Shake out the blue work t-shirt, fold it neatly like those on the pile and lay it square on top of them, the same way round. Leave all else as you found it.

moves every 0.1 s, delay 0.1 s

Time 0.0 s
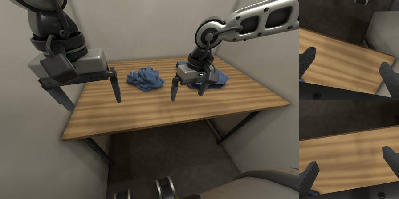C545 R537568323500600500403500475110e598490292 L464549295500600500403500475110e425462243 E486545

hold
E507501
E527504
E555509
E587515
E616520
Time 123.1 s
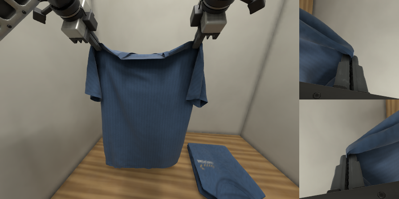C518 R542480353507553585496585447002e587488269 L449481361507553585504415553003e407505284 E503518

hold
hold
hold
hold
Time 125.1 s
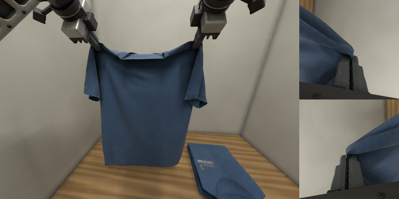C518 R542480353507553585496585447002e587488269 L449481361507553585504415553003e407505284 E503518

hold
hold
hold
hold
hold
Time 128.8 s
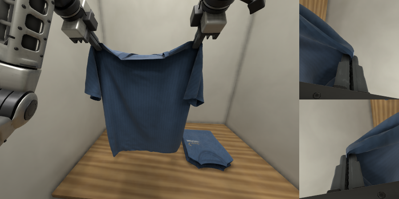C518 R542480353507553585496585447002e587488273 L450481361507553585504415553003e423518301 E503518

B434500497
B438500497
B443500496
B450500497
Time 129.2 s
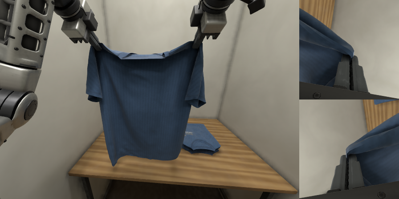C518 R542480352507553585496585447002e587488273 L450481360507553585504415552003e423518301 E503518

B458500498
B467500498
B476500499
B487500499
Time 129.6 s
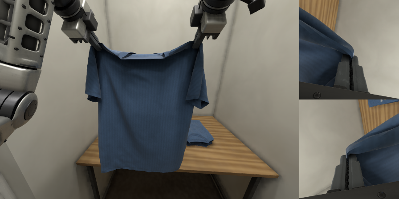C518 R542480352507553585496585447002e588488271 L450481360507553585504415552003e423518299 E503518

hold
hold
hold
hold
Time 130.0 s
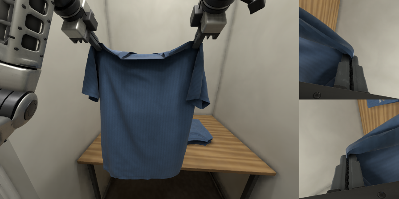C518 R542480353507553584496585447002e587488269 L450481361507553585504415553003e423518297 E503518

hold
hold
hold
hold
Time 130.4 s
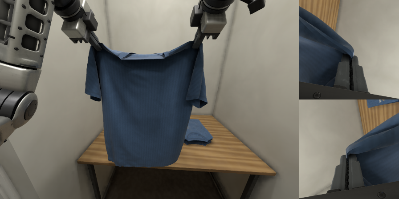C518 R542480353507553585496585447002e587488269 L450481361507553585504415553003e423518297 E503518

hold
hold
hold
E500508
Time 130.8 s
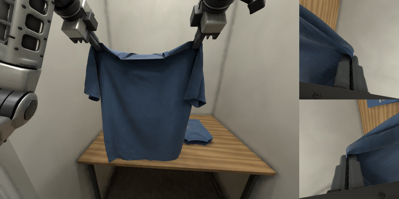C518 R542480353507553585496585447002e587488269 L450481361507553585504415553003e423518298 E503518

E502528
E503549
E504557
E503544
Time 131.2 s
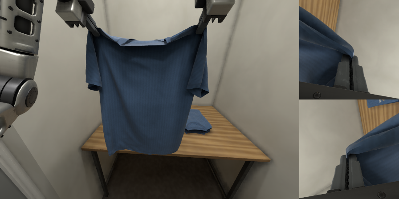C527 R543476353508553584495585447002e588484269 L451477362508553585505415553003e423514299 E504527

hold
hold
hold
hold
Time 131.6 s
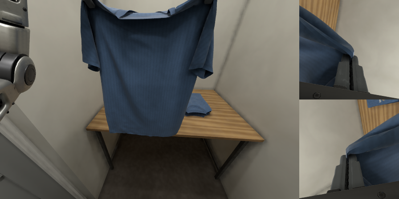C532 R544474353508553584495585447002e588482269 L452475363509553584505415553003e424512300 E504532

hold
hold
hold
hold
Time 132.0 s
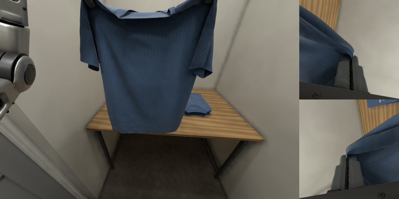C532 R544474353508553584495585447002e588482269 L452475363509553584505415553003e424512300 E504532

hold
hold
hold
hold
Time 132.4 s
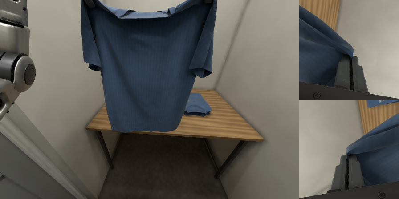C532 R544474353508553584495585447002e588482269 L452475363509553584505415553003e424512300 E504532

hold
hold
hold
hold
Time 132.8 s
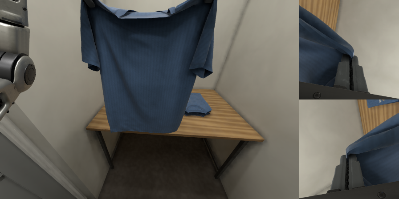C532 R544474353508553584495585447002e588482269 L452475363509553584505415553003e424512300 E504532

hold
hold
hold
hold
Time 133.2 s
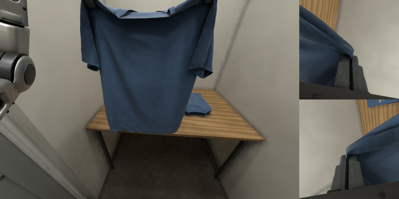C532 R544474353508553584495585447002e588482269 L452475363509553584505415553003e424512300 E504532

hold
hold
hold
hold
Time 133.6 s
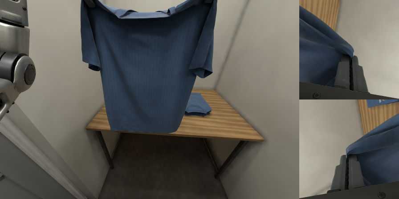C532 R544474353508553584495585447002e588482269 L452475363509553584505415553003e424512300 E504532

hold
hold
hold
hold
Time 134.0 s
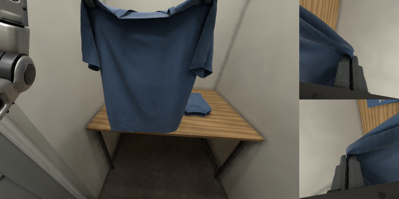C532 R544474353508553584495585447002e588482269 L452475363509553584505415553003e424512300 E504532

hold
hold
hold
hold
hold
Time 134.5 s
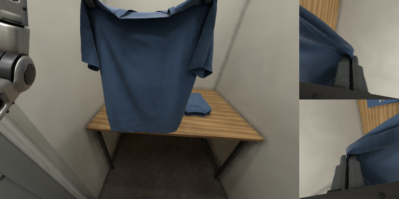C532 R544474353508553584495585447002e588482269 L452475363509553584505415553003e424512300 E504532

hold
hold
hold
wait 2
R499510500 L498510498
